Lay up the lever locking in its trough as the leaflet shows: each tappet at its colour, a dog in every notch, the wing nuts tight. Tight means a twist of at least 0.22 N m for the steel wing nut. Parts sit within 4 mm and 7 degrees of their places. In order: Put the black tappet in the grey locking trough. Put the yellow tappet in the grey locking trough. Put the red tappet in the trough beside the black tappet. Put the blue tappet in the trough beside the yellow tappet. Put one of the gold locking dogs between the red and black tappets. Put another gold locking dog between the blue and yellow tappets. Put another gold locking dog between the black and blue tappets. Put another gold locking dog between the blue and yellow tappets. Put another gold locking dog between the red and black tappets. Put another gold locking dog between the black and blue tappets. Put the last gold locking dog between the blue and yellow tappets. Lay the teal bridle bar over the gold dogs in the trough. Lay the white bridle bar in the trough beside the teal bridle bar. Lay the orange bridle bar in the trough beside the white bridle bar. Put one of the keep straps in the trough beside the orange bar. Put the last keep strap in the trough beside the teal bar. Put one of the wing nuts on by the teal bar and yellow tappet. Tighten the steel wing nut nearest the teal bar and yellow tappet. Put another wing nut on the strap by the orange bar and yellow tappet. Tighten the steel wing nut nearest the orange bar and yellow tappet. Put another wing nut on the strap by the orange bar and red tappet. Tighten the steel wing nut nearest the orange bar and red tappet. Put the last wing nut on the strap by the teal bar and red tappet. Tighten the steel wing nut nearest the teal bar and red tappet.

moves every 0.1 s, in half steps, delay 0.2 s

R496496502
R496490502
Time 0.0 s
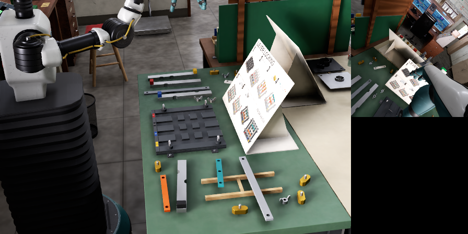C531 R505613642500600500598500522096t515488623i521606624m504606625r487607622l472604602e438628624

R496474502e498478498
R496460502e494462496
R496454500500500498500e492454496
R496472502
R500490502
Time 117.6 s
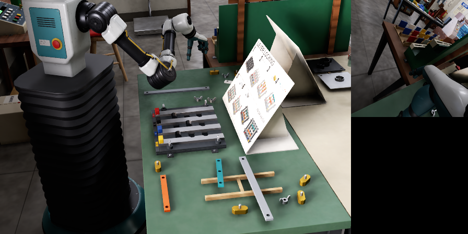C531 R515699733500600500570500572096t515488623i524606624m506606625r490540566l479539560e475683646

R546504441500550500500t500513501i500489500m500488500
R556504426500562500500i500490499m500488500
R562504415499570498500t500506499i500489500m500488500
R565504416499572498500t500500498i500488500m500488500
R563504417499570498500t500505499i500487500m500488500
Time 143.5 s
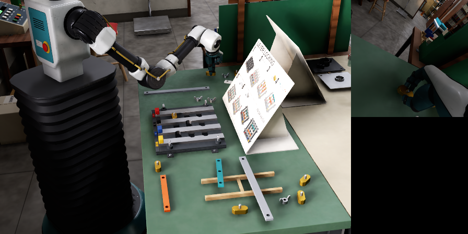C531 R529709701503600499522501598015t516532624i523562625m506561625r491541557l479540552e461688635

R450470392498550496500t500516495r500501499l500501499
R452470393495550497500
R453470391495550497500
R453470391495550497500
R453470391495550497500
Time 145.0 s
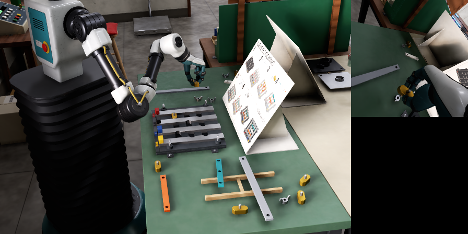C531 R511697655506599490581501559015t515532624i523562625m506561625r490542556l478542551e450688586

B490493438
B489492429
B489492425
B489492422
B489492423
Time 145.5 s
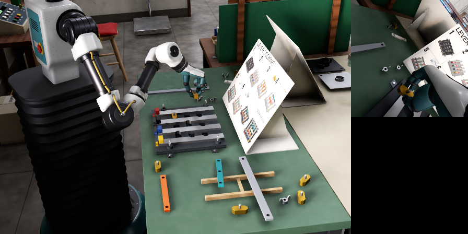C531 R508698625504599489590501543015t515532624i523562625m506561625r490542556l478542551e436687568

B489493430
B490493438
B492494449
B495496462
B497498476
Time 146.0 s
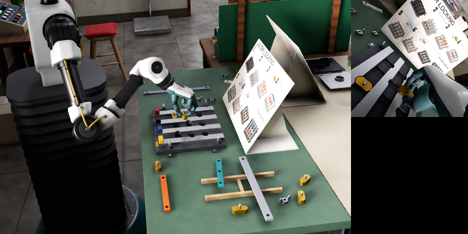C531 R495697583501599489599500516015t515532624i523562625m506561625r490542556l478542551e408688548

hold
hold
hold
hold
hold
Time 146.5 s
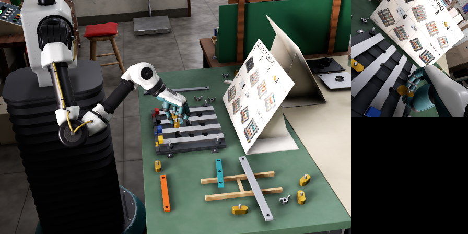C531 R491697575501599489599500511015t515532624i523562625m506561625r490542556l478542551e404688546

hold
hold
R498516504
R498534506
R496542506500498500500
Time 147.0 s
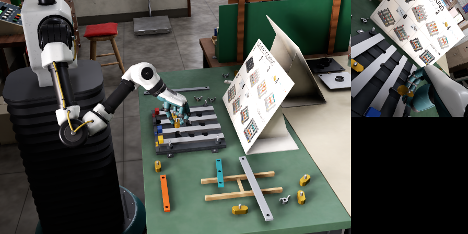C531 R491697575501599489599500511015t515532624i523562625m506561625r490542556l478542551e404688546

R498532506
R498520504
R498510504
hold
R500498502
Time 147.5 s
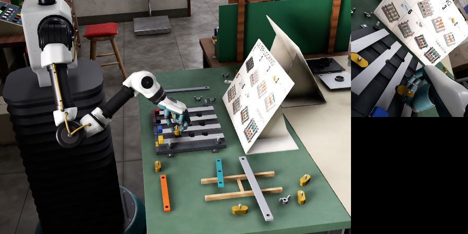C531 R491706576501599489599500512015t515532624i523562625m506561625r490542556l478542551e399691551

hold
hold
hold
hold
R502496504
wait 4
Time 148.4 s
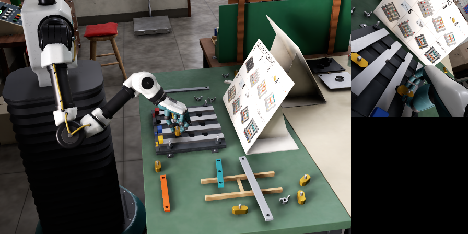C531 R491706576501599489599500511015t515532624i523562625m506561625r490542556l478542551e399692551

R502496506496498498500
R502498508492498498500
R502502508
R500506504
R500506502
R498506502
R498504506
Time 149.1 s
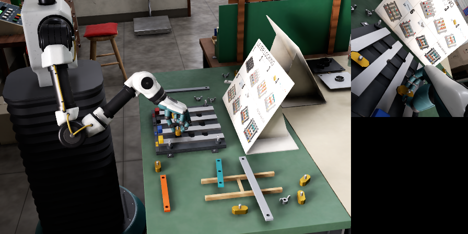C531 R491707577502599485599500512015t515532624i523562625m506561625r490542556l478542551e399695557

R498502508
R500500508
R500502506504498500500i499493498m500490496r500501500
R500504502508498500500
R500506500510500501500
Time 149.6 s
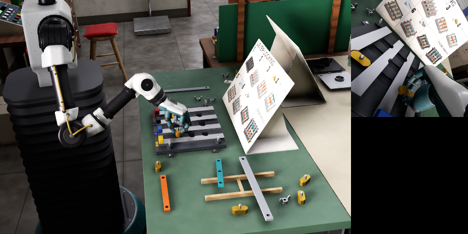C531 R491709577502599485599500512015t514532624i523562625m506561625r490542556l478542551e398696559

R498506498512500501500
R498506500512500501500
R498504500510500501500
R500504502508500500500
R500504502
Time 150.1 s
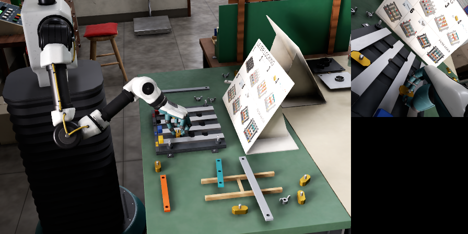C531 R491710576502600493599499513015t514532624i523562625m506561625r490543556l478542551e397691549

R500504502
hold
hold
Rt501512497i499495499m500492497
Rt500504499i500498500m500497499
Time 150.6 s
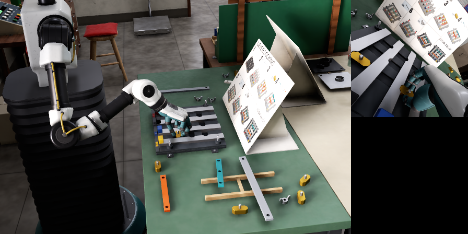C531 R491712576502600496599499513015t514532624i523562625m506561625r490543556l478542551e396689546

Rt500499500i500501500m500501500
R498498502t500497500i500503500m500503500
R498494502t500495500i500505500m500505500
R498488502t501493500i500507500m500506500r500498503l500498504
R500478502i500504500r500497504l500499503
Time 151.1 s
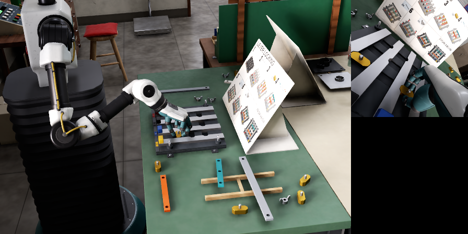C531 R491712576501600497599499513019t514530624i523565625m506564626r490543556l478542551e396689546

R504472496500504500500t501497500i500501500m500502500r500498506l501498506
R520476465500522500500l501500503
R540484428500542500500r500500503l500500503
R554488395500558500500t500501500r500500502l500500502
R561486383500564500500r500500502
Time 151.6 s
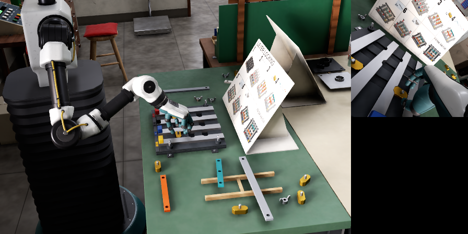C531 R493707572501600497600499504030t515524624i523569625m506569626r490541562l479540557e398686542

R556486377500566500500r500500502
R548488375500568500500r500500502l500500501
R532488370500568500500
R522486367500568498500
R508486366500568498500
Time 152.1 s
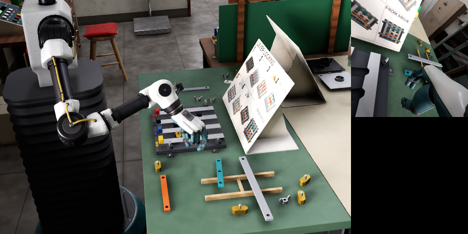C531 R506705543499600498588500453029t515525624i523569625m506569626r490540565l478540559e408675533

R498488366500568498500l501499501
R486488367500568500500
R478486368498568500500
R468486372498568500500
R460486371498568500500
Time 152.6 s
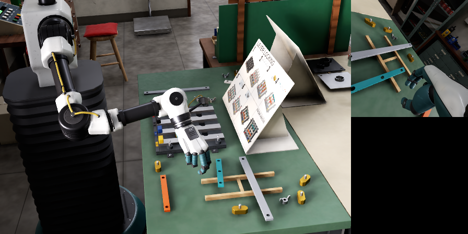C531 R507703511499600500549500413029t515525624i523569625m506569626r490540566l479539560e414664526

R452486373500566498500
R447486377500566498500
R445484376498566498500
R449488387498562500500
R464492426498542500500
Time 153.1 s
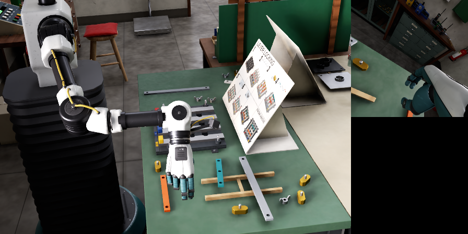C531 R497700479500600501495501400029t515525624i523569625m506569626r490540566l479539560e417656523

R482498473
hold
hold
hold
hold
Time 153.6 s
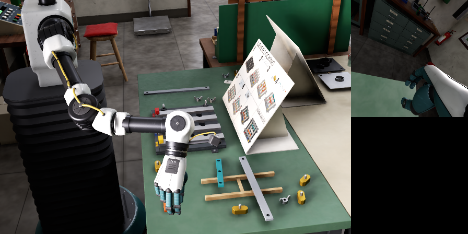C531 R492699466500600500472500404029t515525624i523569625m506569626r490540566l479539560e424656526

hold
hold
R496496504
hold
hold
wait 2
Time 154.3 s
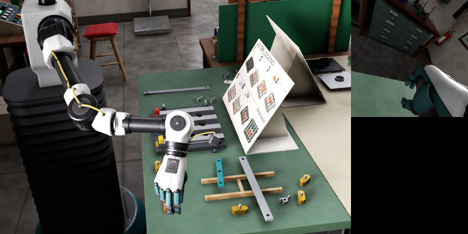C531 R492700467500600500472500404029t515525624i523569625m506569626r490540566l479539560e424656526

B499496507
B497487520
B495478535
B493470547
B492465554
B492463557
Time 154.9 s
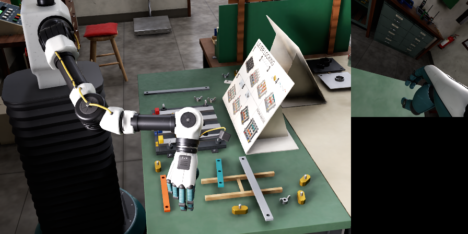C531 R503699469501600500478500402029t515525624i523569625m506569626r490540566l479539560e430656524

B493466554
B494471546
B495479534
B497489519
R492492504500500500500
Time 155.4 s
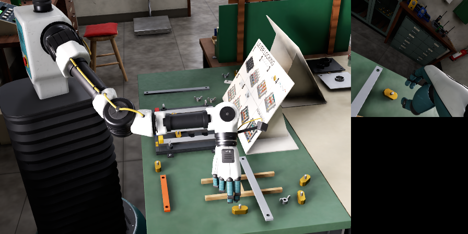C531 R533700478500600500497500400029t515525624i523569625m506569626r490540566l479539560e450656519

hold
hold
hold
hold
hold
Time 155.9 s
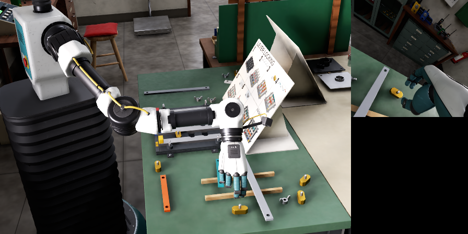C531 R535699480500600500499500400029t515525624i523569625m506569626r490540566l479539560e454656518

hold
hold
R496512501
R496534499500498500500
R494558498500496500500
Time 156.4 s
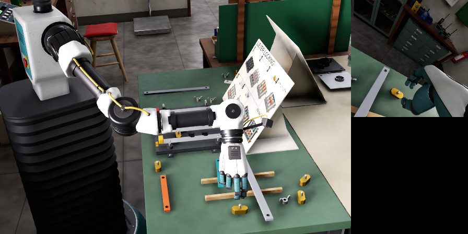C531 R535699480500600500499500400029t515525624i523569625m506569626r490540566l479539560e454656518

R494566498
R494558498498496499500
R496540499
R496518499
R496506501
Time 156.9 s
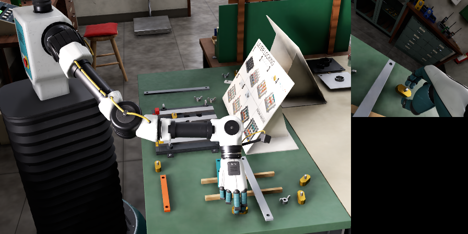C531 R535713479500600500501500400029t515525624i523569625m506569626r490540566l479539560e454662523

hold
R497498503
hold
hold
hold
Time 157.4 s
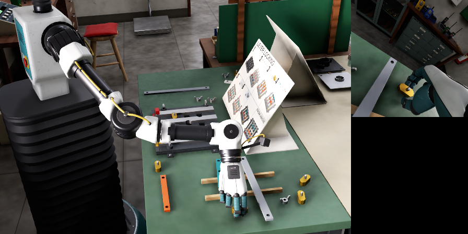C531 R535716478500600499502499400029t515525624i523569625m506569626r490540566l479539560e454663524

hold
hold
R497492501
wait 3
Rt500505500i500495500m500494500
hold
Ri500495500m500494500
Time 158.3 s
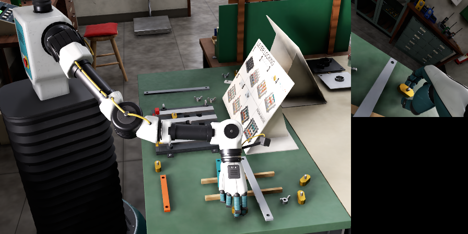C531 R535715478500600499502499400029t515525624i523569625m506569626r490540566l479539560e455663524

Rt500504500i500495500m500494500
Rt500504500i500495500m500494500
Rt500500499i500499500m500499499
Rt500507498i500497499m500497498r500500499l500500499
Rt501514496i499495498m500495497r500500497l500500497
